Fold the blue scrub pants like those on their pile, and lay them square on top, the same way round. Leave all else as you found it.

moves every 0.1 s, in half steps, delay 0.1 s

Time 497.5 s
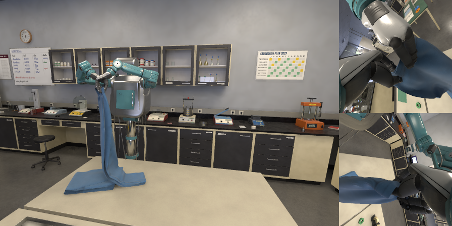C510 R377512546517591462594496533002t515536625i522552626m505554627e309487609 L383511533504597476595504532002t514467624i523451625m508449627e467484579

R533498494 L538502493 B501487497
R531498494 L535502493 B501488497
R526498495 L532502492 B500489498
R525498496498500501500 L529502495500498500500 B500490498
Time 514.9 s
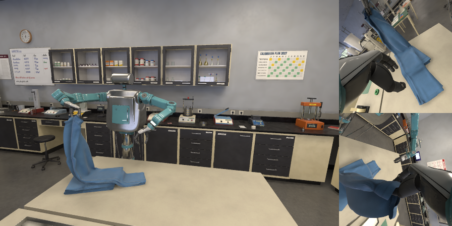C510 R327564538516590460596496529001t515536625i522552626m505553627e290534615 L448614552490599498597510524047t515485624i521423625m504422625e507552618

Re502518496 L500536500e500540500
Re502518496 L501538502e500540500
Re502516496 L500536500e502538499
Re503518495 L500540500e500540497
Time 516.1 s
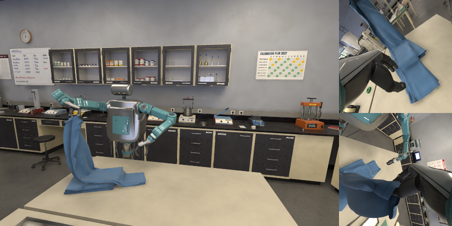C510 R327564538516590460596496529001t515536625i522552626m505553627e293546611 L448640552490599498597510524047t515485624i521423625m504422625e508579617

Re511514494 L500534500e502536499
Re511514494 L500534500e500532497
Re511512494 L500532500e500530497
Re509510495 L500528500e500528497
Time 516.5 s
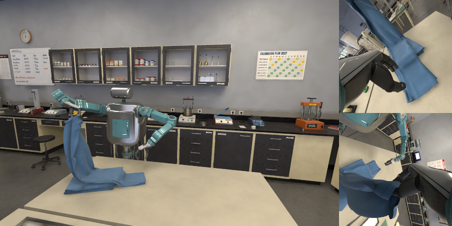C510 R327564538516590460596496529001t515536625i522552626m505553627e296549610 L448647552490599497597510524047t515485624i521423625m504422625e508586617

Re509508495 L501526502e502526499
R501500502e510508497 L501524502e499522498
Re509508495 L500522500e500522497
R500500500 L500518500e499518496
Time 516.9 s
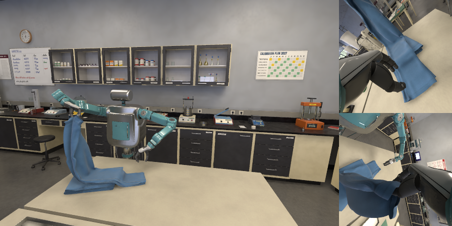C510 R327564538516590460596496529001t515536625i522552626m505553627e298550609 L448652552490599497597510524047t515485624i521423625m504422625e509591617

L500514500e500516500
L500512500e500512500
L500510503e500512500
L500506500
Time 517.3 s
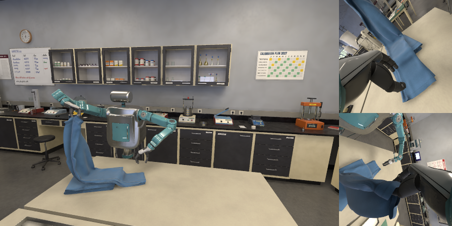C510 R327564538516590460596496529001t515536625i522552626m505553627e298551609 L448655552490599497597510524047t515485624i521423625m504422625e509593617

hold
hold
hold
hold
R497504500 L500508500t500501500i500498500m500498500
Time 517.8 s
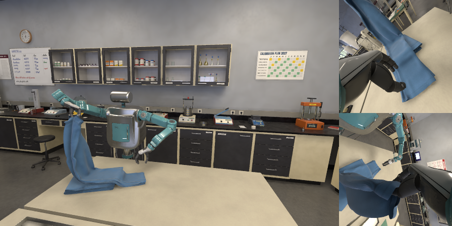C510 R327564538516590460596496529001t515536625i522552626m505553627e299551609 L448655552490599497597510524047t515485624i521423625m504422625e509594617

R493508498 L500514500
R490510497 L501520502
R490510497 L501522502
R490512497 L500524500
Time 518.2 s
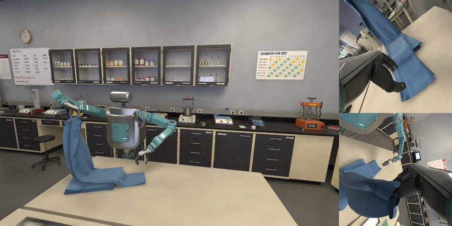C510 R326566537516590460596496529001t515536625i522552626m505553627e298552609 L449659552490599497597510524049t515485624i521421625m504421625e508596617

R490512497 L500526500
R488514497500502500500 L502528499498498501500
R488514497 L502530499
R488516497 L500530500501498502500
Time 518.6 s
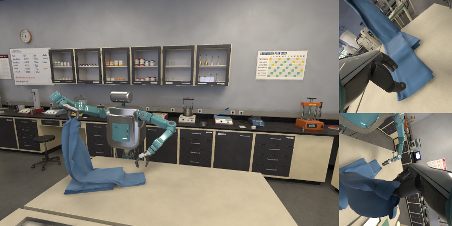C510 R323569537515590460596496528001t515536625i522552626m505553627e296554609 L449664552489599497596511525049t515485624i521421625m504421625e507599617

R486516496 L502530499
R485516497 L502532499
R485516497 L502532499498500501500
R485516497 L500532500
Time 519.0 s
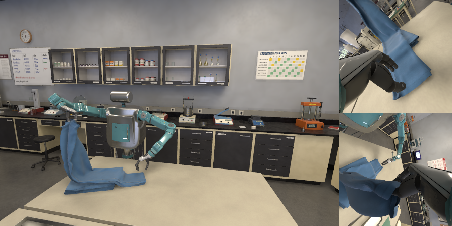C510 R320573536515590460596496528001t515536625i522552626m505553627e295556609 L449671551489599497596512525049t515485624i521421625m504421625e506603617

R486518496 L500532500498498501500
R486516496500502500500 L500532500
R486516496 L502532499
R488514497 L502530499
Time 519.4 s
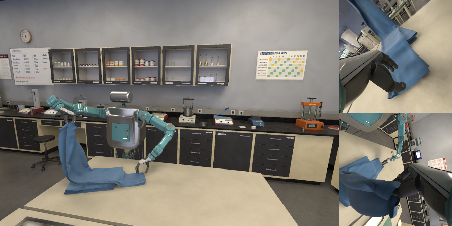C510 R318576535515590460596496527001t515536625i522552626m505553627e294558608 L449677551488599497596513526049t515485624i521421625m504421625e505606617

R488516497 L501530502501498502500
R488514497 L501528502
R488514497 L500526500
R490512497 L502524499
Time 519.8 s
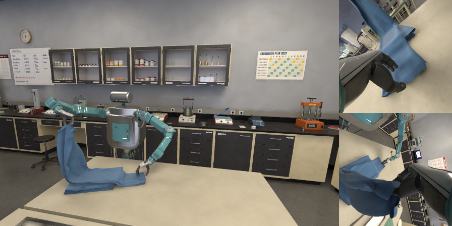C510 R315579534515590460596496527001t515536625i522552626m505553627e294559608 L449683551487599497595513527049t515485624i521421625m504421625e503610617

R490510497497502500500 L502522499
R490508497 L500520500498498501500
R492508499500500500500 L500516500
hold
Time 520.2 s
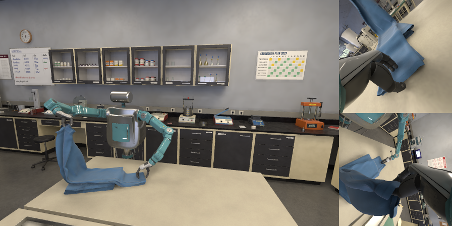C510 R313582534515590459596496527001t515536625i522552626m505553627e293561608 L449687551487599496595514527050t515485624i521421625m504421625e501613617

hold
L500506500
hold
Lt499501501
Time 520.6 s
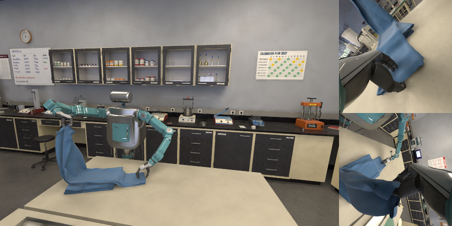C510 R313582534515590459596496527001t515536625i522552626m505553627e293561608 L449687551487599496595513527049t516485624i521421625m504421625e501613617

hold
hold
hold
Lt498502500
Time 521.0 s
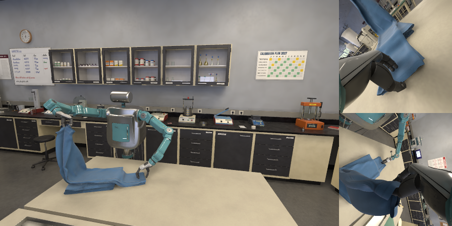C510 R313582534515590459596496527001t515536625i522552626m505553627e293561608 L449687551487599497595513528049t516485625i521421625m504421625e501613617

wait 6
Lt497502500
L500508500500500503500t499496500i500505500m500505500
L497506500498500507500
L496506498497500510500t499495500m500505500
